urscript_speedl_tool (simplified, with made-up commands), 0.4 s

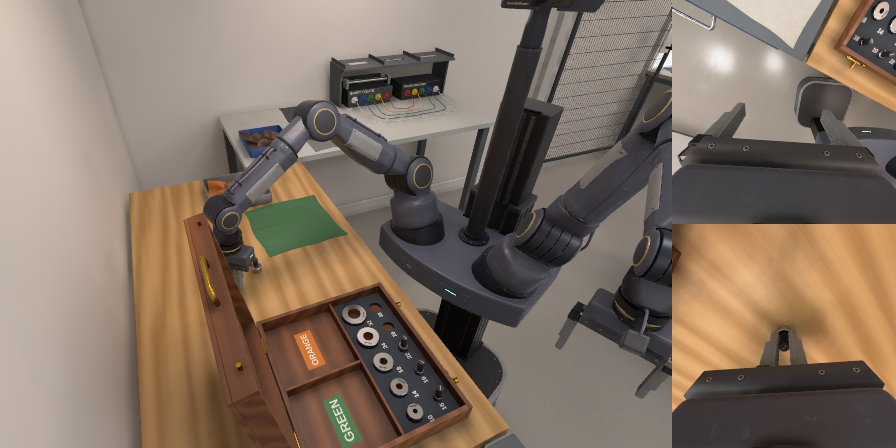R -247 740 726, 0 100 0, -96 0 27, 13. L 439 548 369, 0 100 0, -70 0 71, 110. Base. Camera 772, 1 60 80, 100 -2 0

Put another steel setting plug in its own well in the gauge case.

right: speedl(in_tool([0.000, -0.002, -0.059, 0.00, 0.00, 0.00]), a=5)
right: rq_move(255)
left: speedl(in_tool([0.000, 0.000, 0.000, 0.00, 0.00, 0.00]), a=5)
left: rq_move(0)
set_base([0.000, 0.000, 0.000])
